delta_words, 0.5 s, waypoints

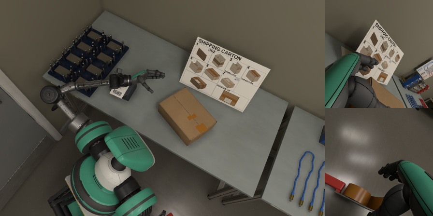R 103 1860 -47, -10 98 15, 56 18 -81, 94, tips 15 -8 124, 21 101 125, 4 101 125, -12 102 121, -28 101 104. L 60 1104 650, 87 1 -50, -50 1 -87, 96, tips 15 12 123, 21 -106 124, 4 -106 125, -12 -107 121, -28 -105 102. Base. Camera 2122, 7 91 42, 100 -8 0

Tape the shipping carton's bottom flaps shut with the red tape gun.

R left 2 down 75 away 4 tipnear 3 tipright 2t500500500i500500500m500500500r500500500l501500500 L right 0 tipaway 0t500499501i500500500m500500500r500500500 B500500500
